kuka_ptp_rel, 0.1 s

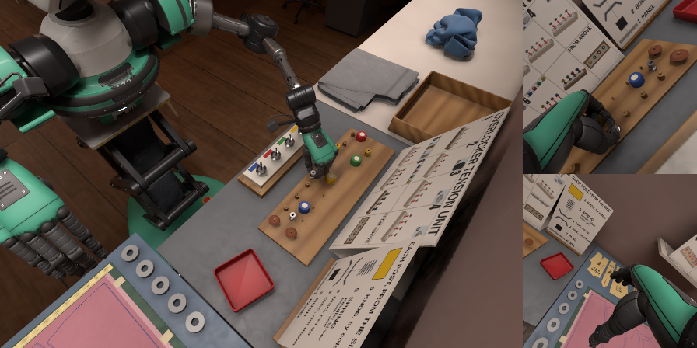R joints 89 75 -47 123 -100 93 -137, 452 -281 1122, 0 0 -100, 100 0 0, 96, tips 15 -12 123, 21 106 124, 4 106 125, -13 107 122, -28 104 102. L joints 51 54 -51 100 50 -59 25, 573 228 832, 0 0 -100, -97 26 -1, 3, tips 15 -33 124, 16 -58 125, 6 -44 69, -10 -40 61, -21 -40 55. Torso joints 228. Base. Camera 793 -237 1525, -39 43 -81, 76 65 -3

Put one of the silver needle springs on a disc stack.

L: PTP_REL {A1 0.22, A2 0.07, A3 0.13, A4 0.18, A5 0.20, A6 -0.35, A7 -0.01}
L: GRIP(0.0)
